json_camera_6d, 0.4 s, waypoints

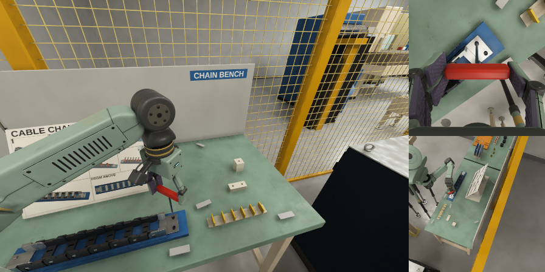R -101 158 418, 0 85 52, 88 25 -40, 79. Base. Head -20 31. Camera 501, 0 -85 -52
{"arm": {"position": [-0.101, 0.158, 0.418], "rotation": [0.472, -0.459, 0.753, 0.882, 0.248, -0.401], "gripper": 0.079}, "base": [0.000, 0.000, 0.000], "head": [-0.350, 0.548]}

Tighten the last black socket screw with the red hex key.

{"arm": {"position": [-0.100, 0.157, 0.417], "rotation": [-0.223, -0.512, 0.829, 0.975, -0.120, 0.189], "gripper": 0.070}, "base": [0.000, 0.000, 0.000], "head": [-0.350, 0.548]}
